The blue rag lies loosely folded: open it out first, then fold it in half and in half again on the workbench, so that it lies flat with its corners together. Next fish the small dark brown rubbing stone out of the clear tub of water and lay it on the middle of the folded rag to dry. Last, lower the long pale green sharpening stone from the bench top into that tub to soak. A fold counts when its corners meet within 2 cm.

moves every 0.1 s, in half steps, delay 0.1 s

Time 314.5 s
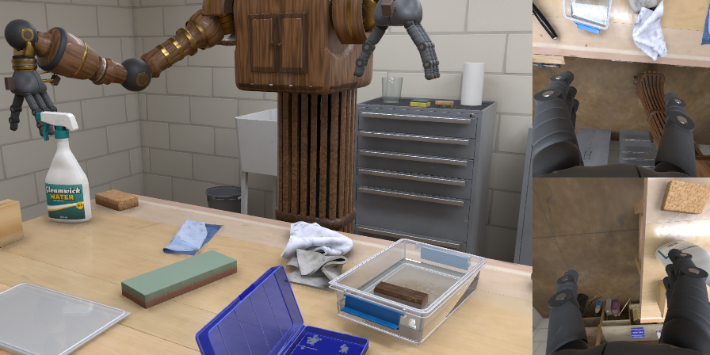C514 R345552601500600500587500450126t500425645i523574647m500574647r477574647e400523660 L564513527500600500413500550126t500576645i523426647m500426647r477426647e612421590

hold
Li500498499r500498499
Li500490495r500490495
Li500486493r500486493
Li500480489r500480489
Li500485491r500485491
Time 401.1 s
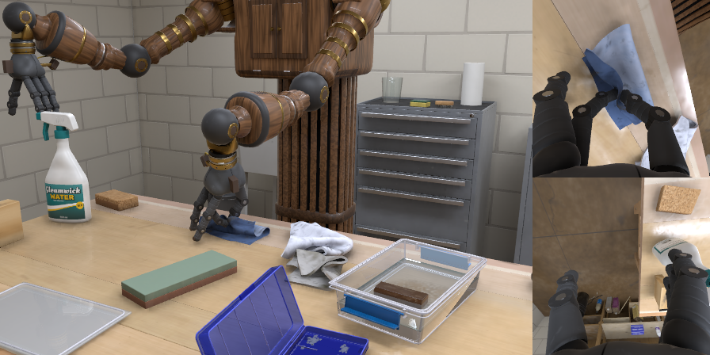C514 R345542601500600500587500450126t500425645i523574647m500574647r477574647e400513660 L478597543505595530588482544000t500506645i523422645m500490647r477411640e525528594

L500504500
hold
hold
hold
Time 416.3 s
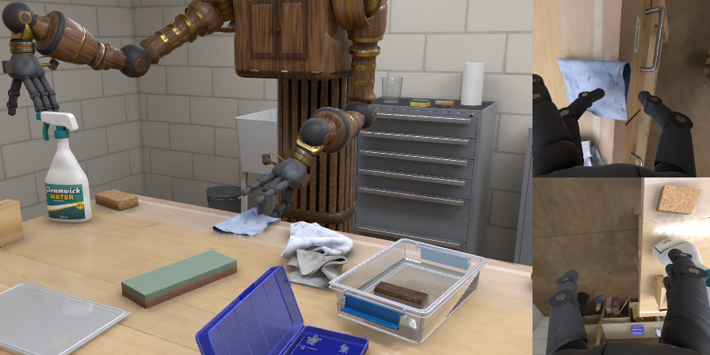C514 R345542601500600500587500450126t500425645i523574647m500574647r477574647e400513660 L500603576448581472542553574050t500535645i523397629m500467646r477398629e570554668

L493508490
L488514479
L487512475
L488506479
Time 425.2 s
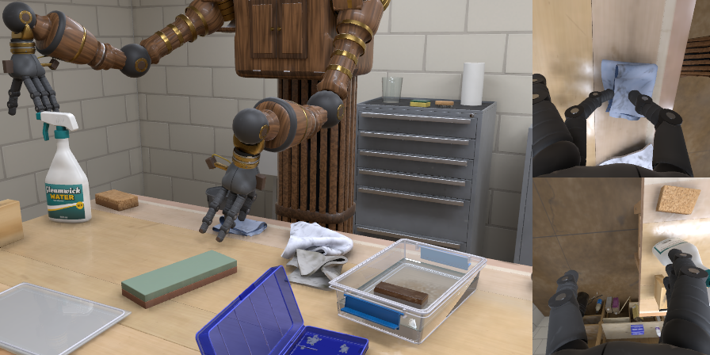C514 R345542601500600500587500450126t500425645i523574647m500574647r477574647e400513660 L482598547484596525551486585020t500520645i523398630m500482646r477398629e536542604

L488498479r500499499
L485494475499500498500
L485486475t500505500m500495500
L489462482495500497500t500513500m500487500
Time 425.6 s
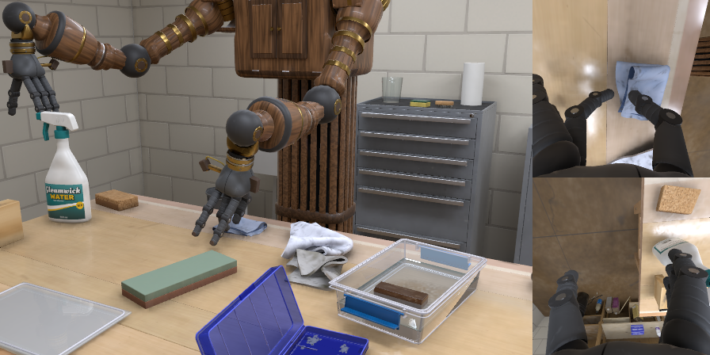C514 R345542601500600500587500450126t500425645i523574647m500574647r477574647e400513660 L479597541485596525551486585021t500520645i523397629m500482646r477399630e533537598

L493442490493500496500t500515500m500485500
L495432495493500496500
L495436495493500496500
L499460496
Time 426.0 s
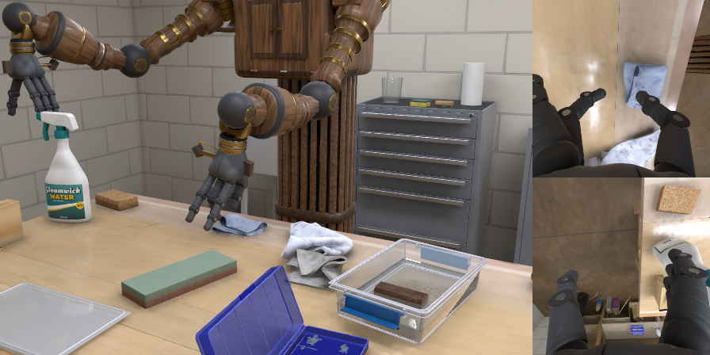C514 R345542601500600500587500450126t500425645i523574647m500574647r477574647e400513660 L477587539487597521551488585047t500533645i523397629m500468647r477398630e531536599

hold
hold
L500500500
hold
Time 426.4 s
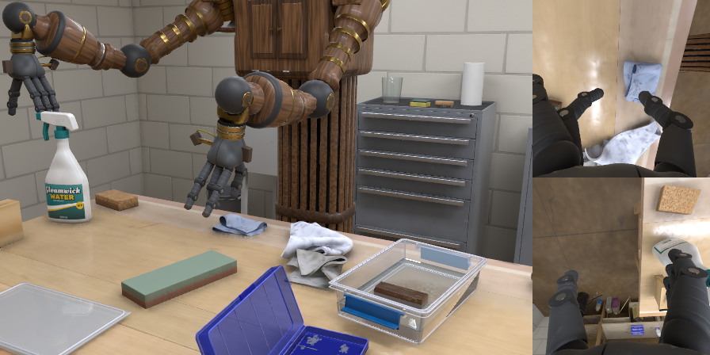C514 R345542601500600500587500450126t500425645i523574647m500574647r477574647e400513660 L477582539489598519551489586052t500535645i523397629m500466647r477398630e530535599

Lt500506502i500504504m500494502r500502502
Lt500519504i500513510m500482503r500511508
Lt500529502i500521514m500469501r500521513
Lt500531499i500520512m500469498r500520512
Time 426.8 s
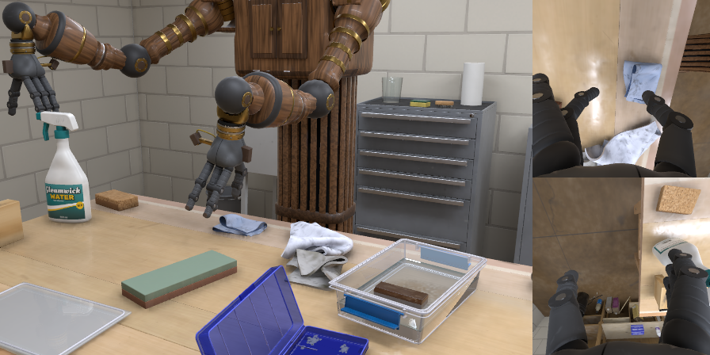C514 R345542601500600500587500450126t500425645i523574647m500574647r477574647e400513660 L477582539489598519551489586073t500546648i523405635m500455649r477405635e530535599

Li500517509m500480498r500517509
Lt500513498m500488498
Lt500509498
Lt500506498
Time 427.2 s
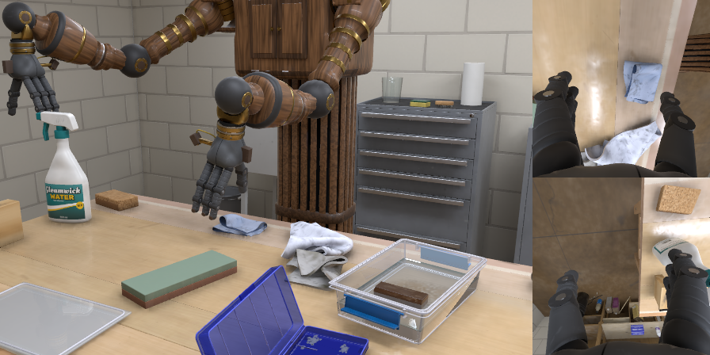C514 R345542601500600500587500450126t500425645i523574647m500574647r477574647e400513660 L477582539489597519551489585126t500571647i523424646m500427647r477424646e530535599

L503498497498498499500t500499499i500505500m500504500r500505500
L519486480492480488500t500490499i500513500m500512500r500513500
L537474462488460479500t500489499
L545468452483450476500t500491499i500510499m500510499r500510499
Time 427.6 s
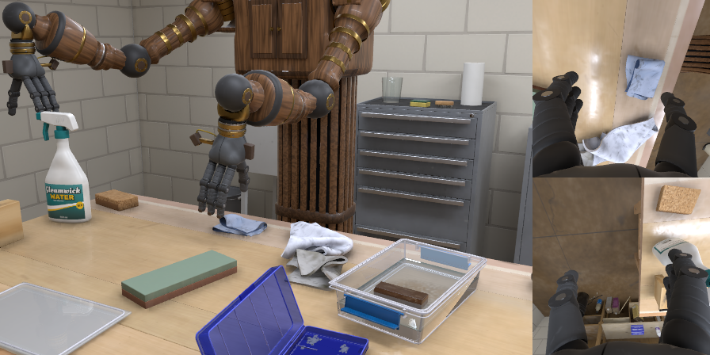C514 R345542601500600500587500450126t500425645i523574647m500574647r477574647e400513660 L481579534494599513536490593112t500566645i523437647m500436647r477437647e530535598

L547470451480448474500t500493499i500510499m500510499r500510499
L549470453477448477500t500494500i500511500m500511500r500511500
L547468453476448480500t500494500i500512500m500512500r500512500
L547468453474450480500t500493500i500512500m500512500r500512500
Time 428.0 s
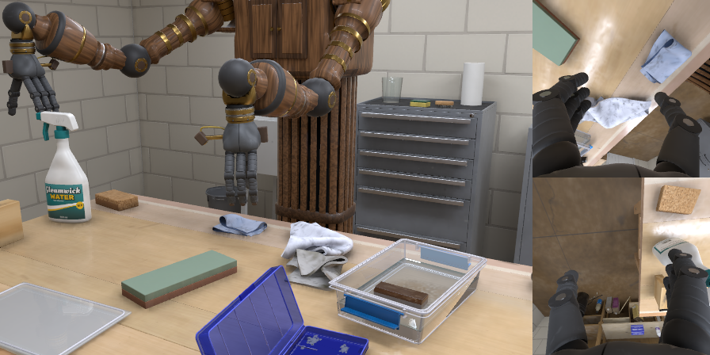C514 R345542601500600500587500450126t500425645i523574647m500574647r477574647e400513660 L491574525507600499502501600095t500559645i523447647m500447647r477447647e531534596

L545468452472450483500t500492500i500512500m500512500r500512500
L545470454471450485500t500491500i500505500m500510500r500505500
L547470453470450488500t500490500i500505500m500505500r500505500
L547470451470452490500t500490500i500504500m500504500r500504500
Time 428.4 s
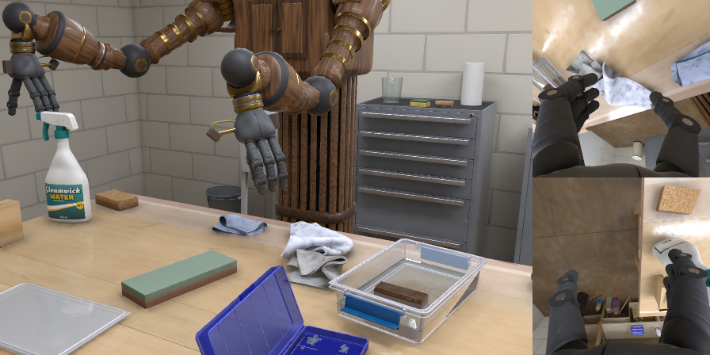C514 R345542601500600500587500450126t500425645i523574647m500574647r477574647e400513660 L501567514522596485465523591073t500551645i523459647m500461647r477459647e531532594

L547470451469452494500t500490500i500504500m500502500r500504500
L547470453471452500500t500500499i500501500m500502500r500501500
L547472453471454502500t500496500i500504500m500504500r500504500
L548470451474454505500t500499500i500501500m500501500r500501500
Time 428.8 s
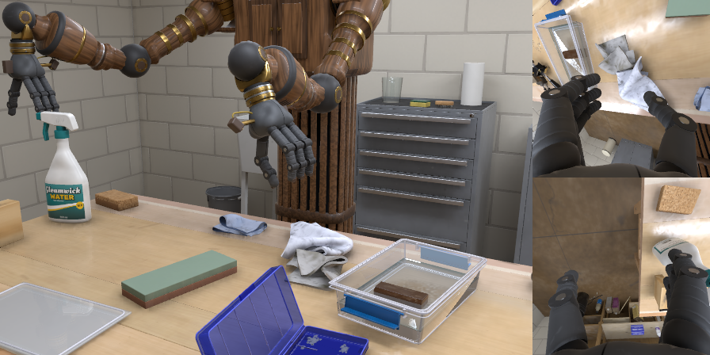C514 R345542601500600500587500450126t500425645i523574647m500574647r477574647e400513660 L511560503533591474437541566063t500544645i523462647m500463647r477462647e534531590

L548470451475454507500t500496500i500502500m500501500r500502500
L548470451476454509500i500499500m500499500r500499500
L548470451476456511500i500501500m500500499r500501500
L548468451477456513500t500497500i500499500m500499500r500499500
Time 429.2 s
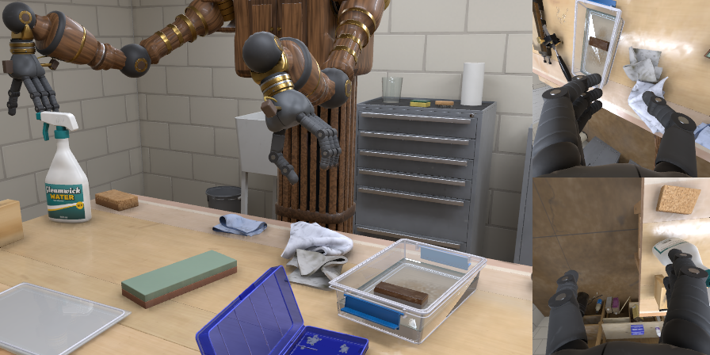C514 R345542601500600500587500450126t500425645i523574647m500574647r477574647e400513660 L522554492538588470417546531059t500541645i523463647m500464647r477464647e538527584

L548468451477456513500t500498500
L548470451477454513500
L547470451477454515500
L547470451478456517500
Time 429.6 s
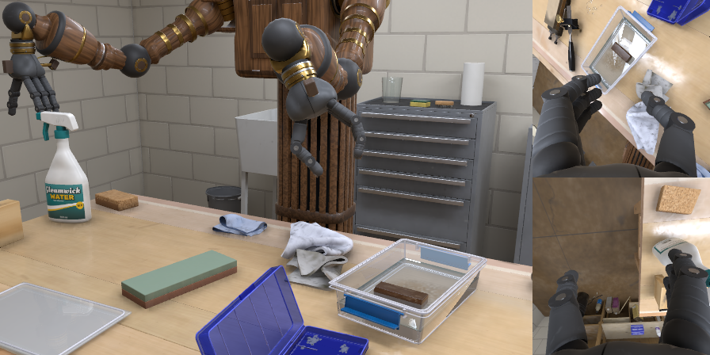C514 R345542601500600500587500450126t500425645i523574647m500574647r477574647e400513660 L533548482540586468409540493058t500539645i523463647m500463647r477463647e544521576

L548468451478456517500
L550468450477456515500
L548468451477456515500
L548470451478456517500
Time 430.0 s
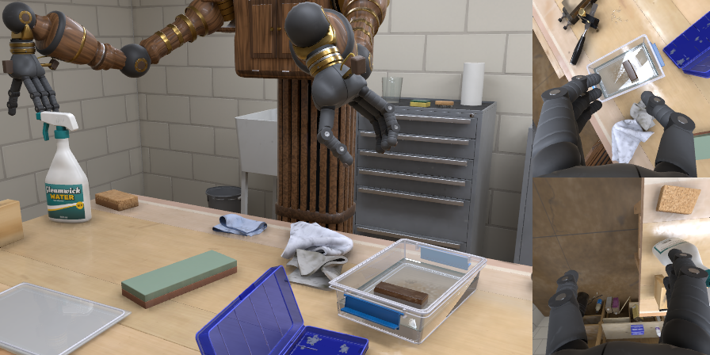C514 R345542601500600500587500450126t500425645i523574647m500574647r477574647e400513660 L543541471541585467413525457058t500539645i523463647m500463647r477463647e548512569

L548468451478456517500
L547468451478458517500
L545470454478460517500
L527482471486474510500
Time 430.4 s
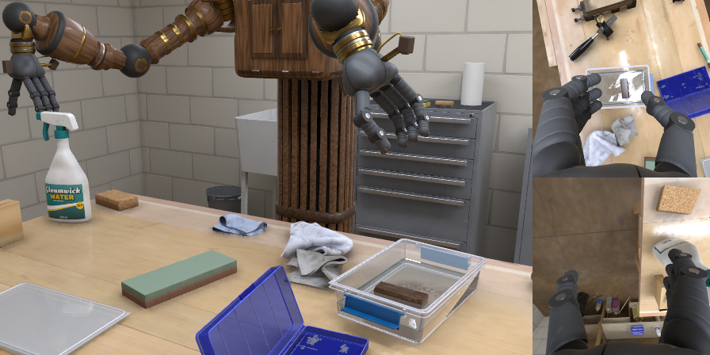C514 R345542601500600500587500450126t500425645i523574647m500574647r477574647e400513660 L554534460541585467431505428058t500539645i523463647m500463647r477463647e552500562

L510492491495492504500
hold
L499500502
hold
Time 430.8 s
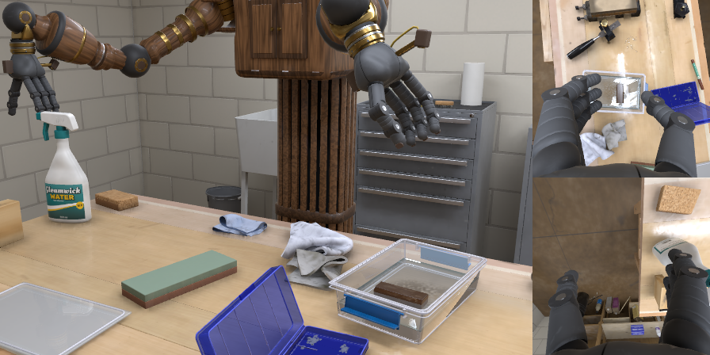C514 R345542601500600500587500450126t500425645i523574647m500574647r477574647e400513660 L556533457541585466436500423058t500539645i523463647m500463647r477463647e553494560

R500504500 L501506502
R500514500e500516500 L502516499e500514500
R501526502e500530500 L500526500e499526498
R501536502e500540500 L500536500e500538500
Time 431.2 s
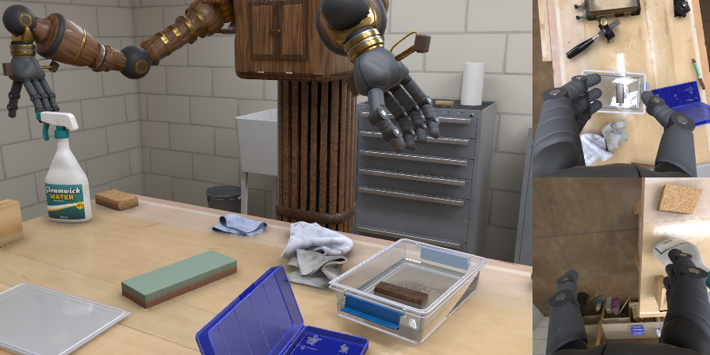C514 R345545601500600500587500450126t500425645i523574647m500574647r477574647e400516660 L556537457541585466436500423058t500539645i523463647m500463647r477463647e553498560

R500546500e501542502 L498544501e500542500
R500552500e502544501 L501550502e501544502
R500544500e501542502 L501544502e500540500
R501540502e500540500 L502540501e500538500
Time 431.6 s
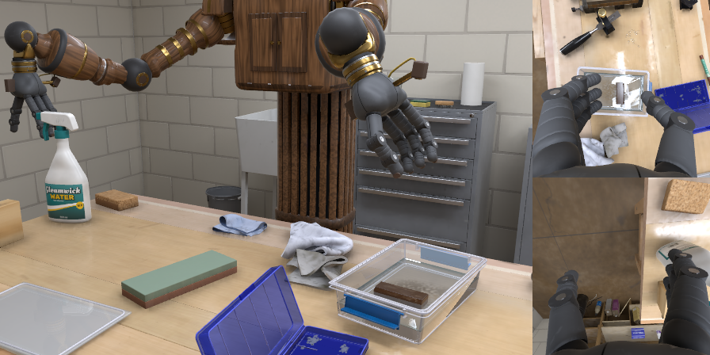C514 R345556601500600500587500450126t500425645i523574647m500574647r477574647e401525661 L556547457541585466436500423058t500539645i523463647m500463647r477463647e553507560

R501536502e500538500 L500536500e500536500
R500534500e500538500 L500534500e500536500
R500536500e500540500 L500536500e500538500
R500540500e500542500 L500540500e500540500
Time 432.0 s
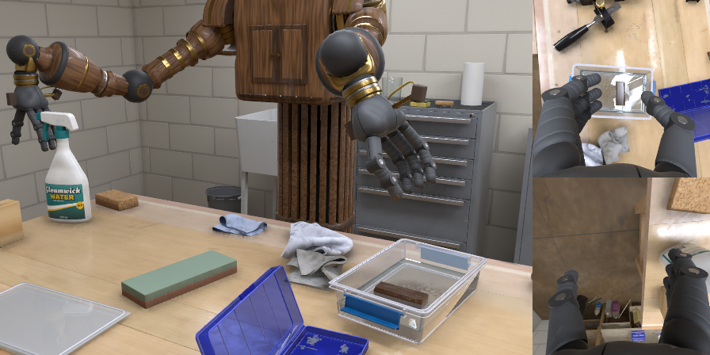C514 R345563601500600500587500450126t500425645i523574647m500574647r477574647e401531661 L556554457541585466436500423058t500539645i523463647m500463647r477463647e553513560

R502542499e500544500 L501542502e500542500
R502538499e500542500 L501538502e500542500
R501538502e500540500 L501538502e500540500
R501536502e500538500 L500536500e500538500
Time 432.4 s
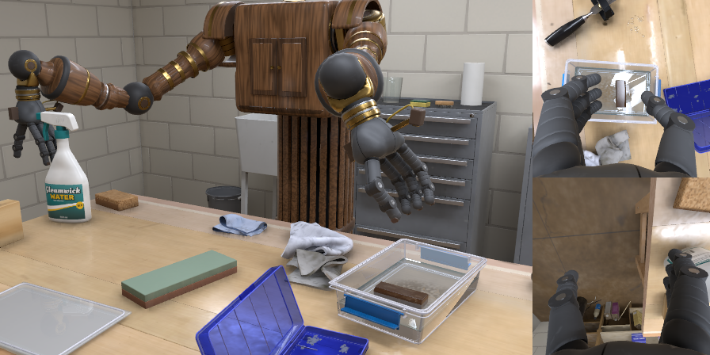C514 R345572601500600500587500450126t500425645i523574647m500574647r477574647e401540660 L556563457541585466436500423058t500539645i523463647m500463647r477463647e553522560

R501538502e500540500 L500536500e500538500
R500540500e500540500 L500538500e500540500
R500540500e500540500 L501540502e500540500
R500538500e500538500 L501538502e500538500
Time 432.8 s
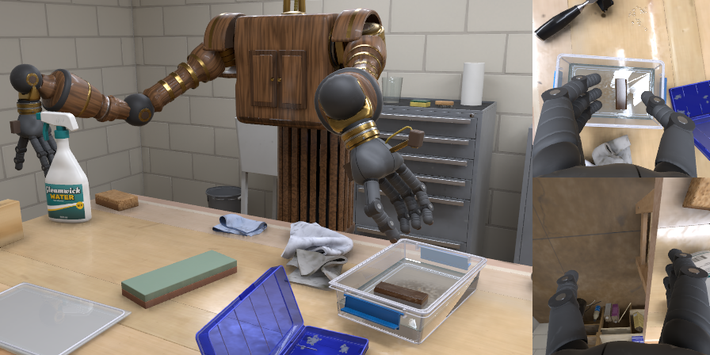C514 R345581601500600500587500450126t500425645i523574647m500574647r477574647e401549661 L556572457541585466436500423058t500539645i523463647m500463647r477463647e553531560

R501536502e500538500 L500536500e500536500
R501536502e500538500 L500536500e500538500
R500530500e499538498 L501532502e500538500
R500520500e497532497 L501522502e499532498
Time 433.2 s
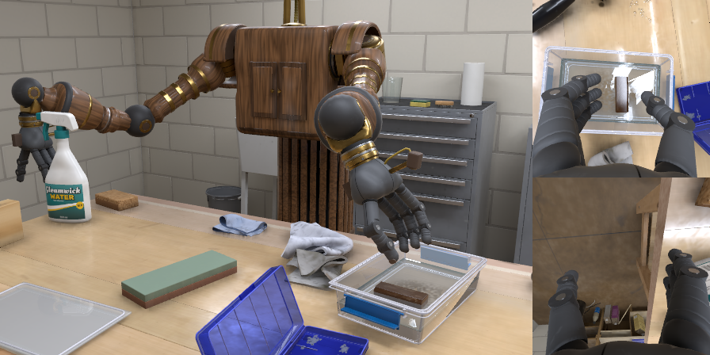C514 R345589601500600500587500450126t500425645i523574647m500574647r477574647e401557661 L556580457541585466436500423058t500539645i523463647m500463647r477463647e553539560

R500510500
L502500499
R501498502
hold
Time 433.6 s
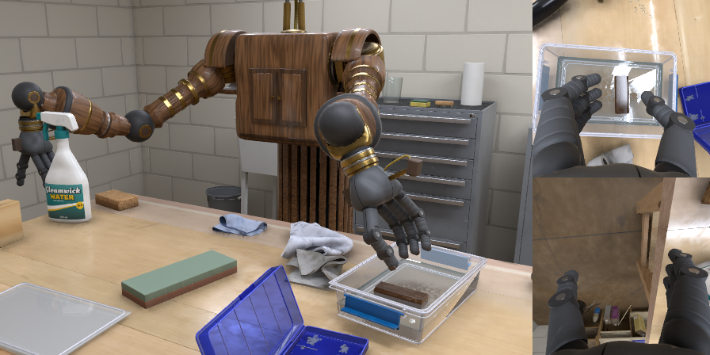C514 R345591601500600500587500450126t500425645i523574647m500574647r477574647e400561660 L556582457541585466436500423058t500539645i523463647m500463647r477463647e553543560

hold
L499520498500498500500t500499500i500501500m500501500r500501500
L499540496500496500500t500497500i500502500m500502500r500502500
L499558498t500499500i500501500m500501500r500501500
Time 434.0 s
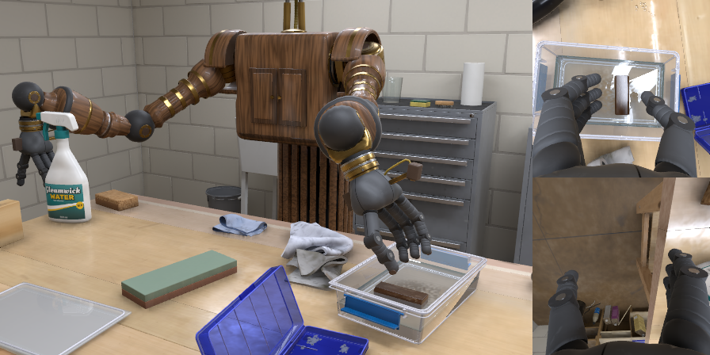C514 R345591601500600500587500450126t500425645i523574647m500574647r477574647e400561660 L556585457541585467437500423058t500539645i523463647m500464647r477463647e552543560

L500566500498500501500
L501556502496500501500
L500534500
L500514500
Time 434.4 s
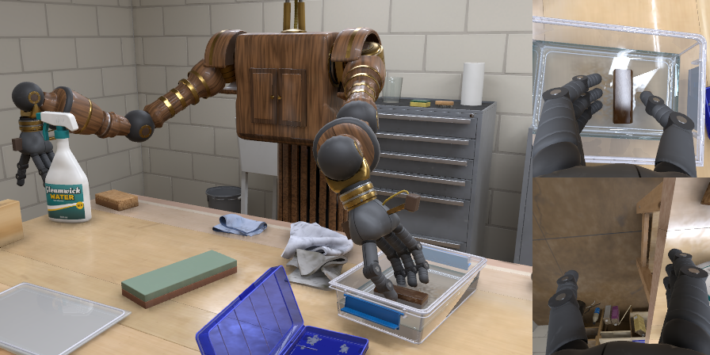C514 R345591601500600500587500450126t500425645i523574647m500574647r477574647e400561660 L556597457541585466437499422056t500538645i523464647m500464647r477464647e552544560

hold
hold
L500506500t500496500i500504500m500504500r500504500
Lt500495500i500505500m500505500r500505500
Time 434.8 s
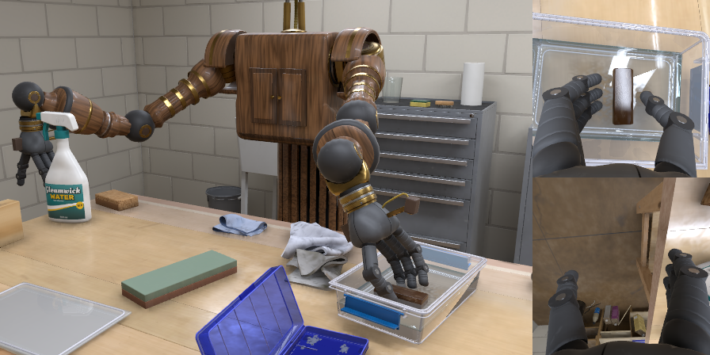C514 R345591601500600500587500450126t500425645i523574647m500574647r477574647e400561660 L556597457541584466437499422056t500538645i523464647m500464647r477464646e552544560

Lt500495500i500505500m500505500
Lt500495500i500505500m500505500
Lt500495500i500505500m500505500r500505500
Lt500495500i500505500m500505500
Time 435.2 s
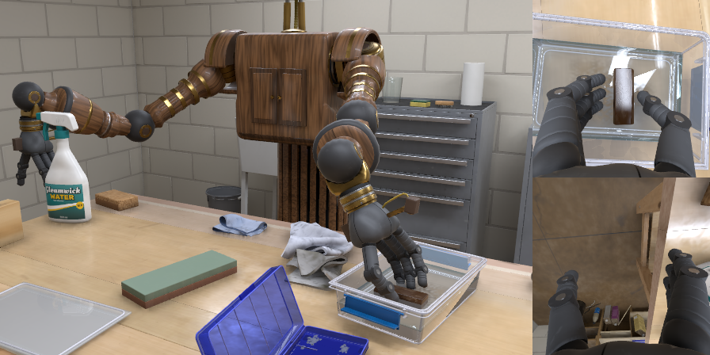C514 R345591602500600500587500450126t500425645i523574647m500574647r477574647e400561660 L556597457541584466437499422043t500532645i523471647m500471647r477465646e552544560

Lt500494500i500505500m500505500r500500501
Lt500494500i500505500m500505500
Lt500494500i500505500m500505500r500499500
Lt500494500i500505500m500505500
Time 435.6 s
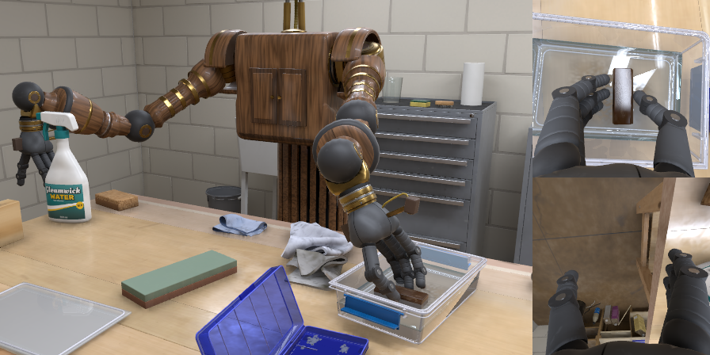C514 R345591601500600500587500450126t500425645i523574647m500574647r477574647e400561660 L556597457541585466437499422033t500527645i523476647m500476647r477465647e552544560

Lt500494500i500505500m500505500
Lt500499500i500505500m500501500
Li500505500
Lt500500499i500505500
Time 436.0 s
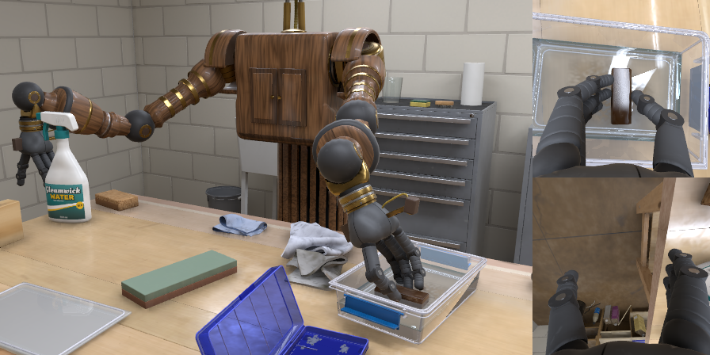C514 R345591601500600500587500450126t500425645i523574647m500574647r477574647e400561660 L556597457541584466437499422029t500524646i523482647m500478647r477465646e552544560

Li500505500
Li500505500
Lt500491497i500504498m500505498r500503500
Lt500483494i500507496m500509497r500508499
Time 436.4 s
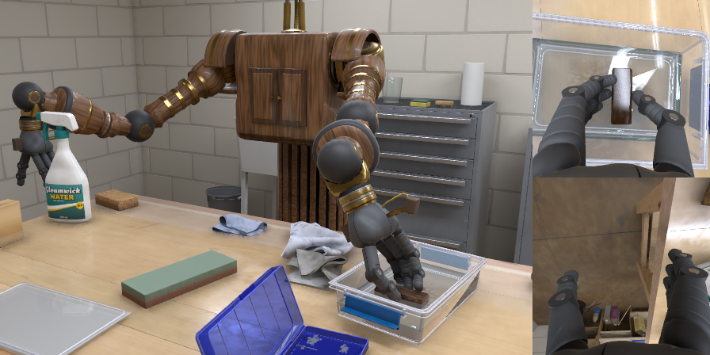C514 R345591601500600500587500450126t500425645i523574647m500574647r477574647e400561660 L556597457541584466437499422029t500525645i523485647m500478647r477465646e552544560

Lt500477491i500511495m500512496r500511498
hold
Lm500513496
Lt500480492r500503500
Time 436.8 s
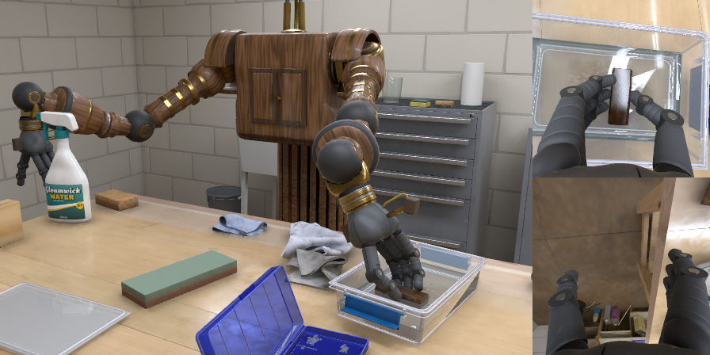C514 R345591601500600500587500450126t500425645i523574647m500574647r477574647e400561660 L556597457541584465437499422025t500520644i523484647m500478647r477475644e552544560

hold
Lm500514496
hold
hold
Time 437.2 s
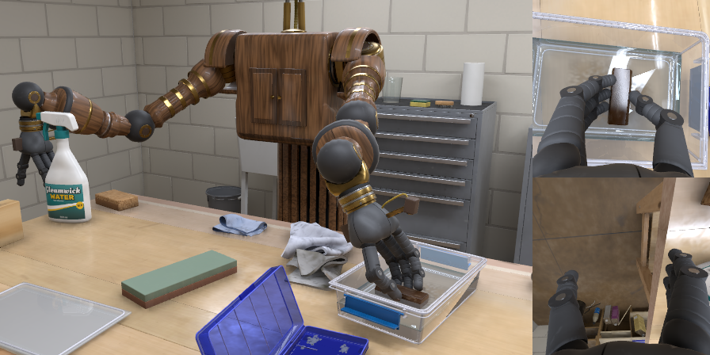C514 R345591601500600500587500450126t500425645i523574647m500574647r477574647e400561660 L556597457541584465437498422025t500520644i523484647m500478647r477475645e552544560

hold
hold
L502492499
L502480499
